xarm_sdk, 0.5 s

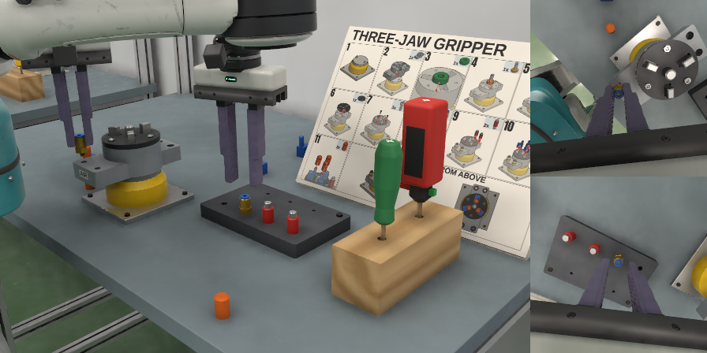R 440 -106 85, 0 -1 -100, -54 84 0, 31. L 247 86 130, 0 0 -100, 96 -28 0, 16. Base. Camera 53 -853 414, 46 81 -37, 86 -50 -3
right.set_servo_cartesian([439.5, -105.6, 84.6, -179.8, -0.4, -147.1])
right.set_gripper_position(205)
left.set_servo_cartesian([246.8, 86.0, 129.8, 180.0, -0.1, 73.9])
left.set_gripper_position(106)
base.move(0.0, 0.0, 0.0)

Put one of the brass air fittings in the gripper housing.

right.set_servo_cartesian([438.6, -105.5, 68.5, -179.8, -0.4, -146.3])
left.set_servo_cartesian([246.7, 86.2, 129.7, 180.0, -0.1, 73.9])
left.set_gripper_position(0)
base.move(-0.1, 0.0, 0.0)
